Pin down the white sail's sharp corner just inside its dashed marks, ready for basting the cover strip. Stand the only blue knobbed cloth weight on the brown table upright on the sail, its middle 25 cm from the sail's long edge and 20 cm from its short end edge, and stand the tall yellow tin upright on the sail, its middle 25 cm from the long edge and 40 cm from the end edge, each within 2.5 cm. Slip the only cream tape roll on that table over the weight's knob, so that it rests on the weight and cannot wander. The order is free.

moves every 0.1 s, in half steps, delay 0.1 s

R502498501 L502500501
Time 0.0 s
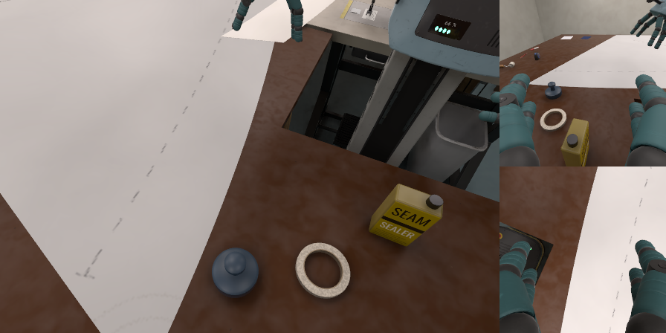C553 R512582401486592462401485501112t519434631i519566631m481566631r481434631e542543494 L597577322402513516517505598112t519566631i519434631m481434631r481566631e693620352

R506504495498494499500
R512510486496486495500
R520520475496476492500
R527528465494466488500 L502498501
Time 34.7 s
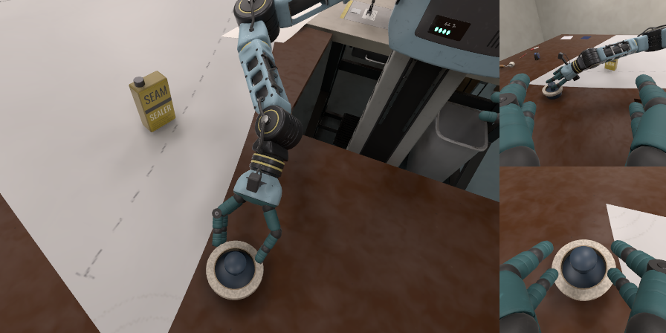C553 R500627300470553421407500536061t519461631i519538631m481538631r481462631e508586419 L597577322402513516517505598112t519566631i519434631m481434631r481566631e693620352

R499502497t500503500i500495500m500495500r500505500
R496510488i500500501m500500501r500500501
R494516481m500499500r500501500
R491520477
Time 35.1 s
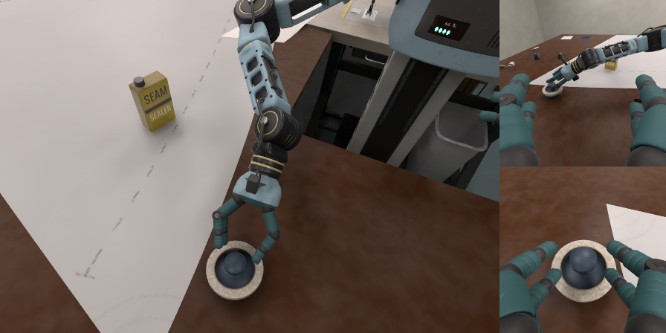C553 R500628299470553421407500536052t519465631i519534631m481534631r481466631e509587418 L597576322402513516517505598112t519566631i519434631m481434631r481566631e693620352

R491522474
R491522477
R495516482i500500499
hold
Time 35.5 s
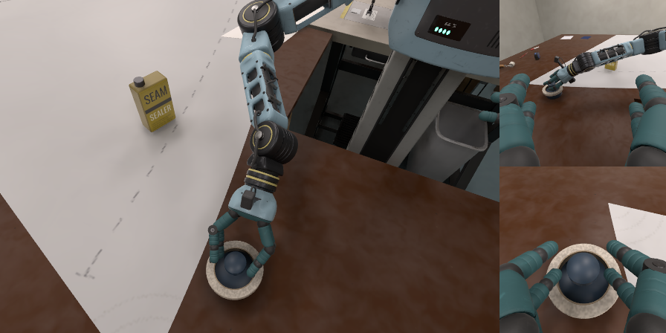C553 R498632294470553421407500536052t519466631i519534632m481534631r481466631e511589413 L597577322402513516517505598112t519566631i519434631m481434631r481566631e693620352

hold
hold
Rt500512500i500488500m500488500r500512500
hold
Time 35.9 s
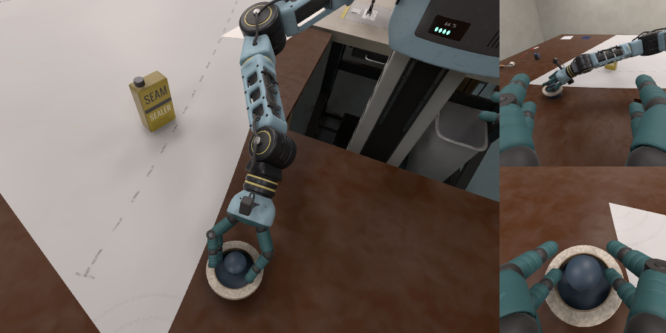C553 R497633293470553421407500536051t519466631i519534631m481534631r481466631e512589412 L597577322402513516517505598112t519566631i519434631m481434631r481566631e693620352

Rt500512500i500488500m500488500r500512500
Rt500512500i500488500m500488500r500512500
Rt500511500i500488500m500501500r500506500
Rt500504498i500493498m500491497r500509497
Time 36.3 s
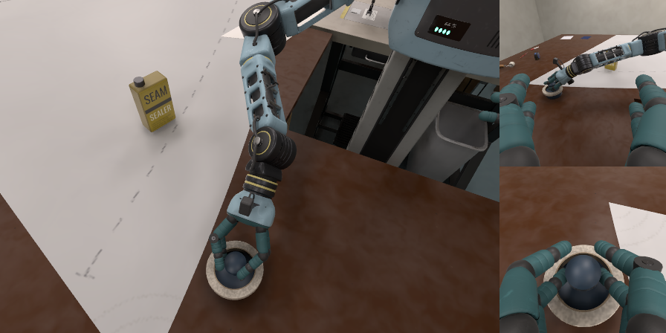C553 R497633293470553421407500536020t519483631i519518631m481522632r481478632e512589412 L597577322402513516517505598112t519566631i519434631m481434631r481566631e693620352

Rt500509494i500483491m500477490r500522490
Rt500516490i500473483m500464481r500534481
Rt500517490i500473482m500463479r500536478
Rt500511494i500482488m500469481r500531481
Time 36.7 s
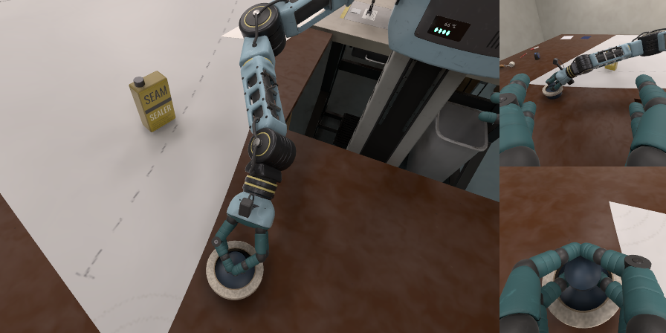C553 R497634293470553421407500536000t519492626i519503624m481515629r481486629e512589412 L597577321402513516517505598112t519566631i519434631m481434631r481566631e693620352

Ri500484489m500470482
hold
hold
hold
hold
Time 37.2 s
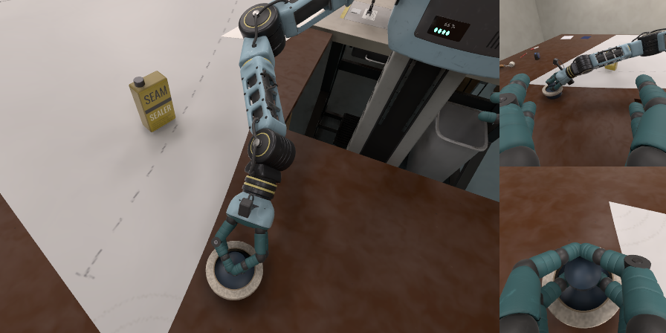C553 R497634293470553421407500536000t519492626i519503624m481515629r481485629e512590412 L597577321402513516517505598112t519566631i519434631m481434631r481566631e693620352

hold
Rm500469481
hold
hold
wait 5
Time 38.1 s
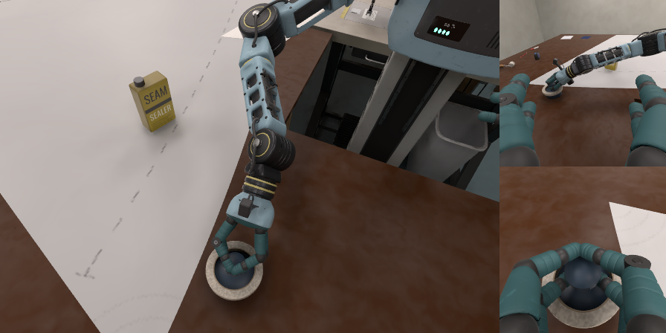C553 R497634292470553421407500536000t519492626i519503624m481515629r481485629e512590412 L597577321402513516517505598112t519566631i519434631m481434631r481566631e693620352

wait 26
R502480504t500506497i500490494m500476487r500524487
R502460504t500509495i500485490m500471482r500530482
R504442505t500511494i500484489m500469481r500531481 L505498503
R504436505
R505446503i500484489e491474499
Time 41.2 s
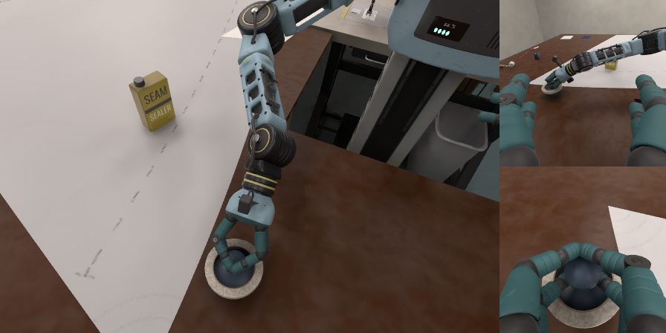C553 R497630292470553421407500536000t519492626i519503624m481515629r481485629e511588412 L597577321402513516517505598112t519566631i519434631m481434631r481566631e693620352

hold
hold
R504490505
hold
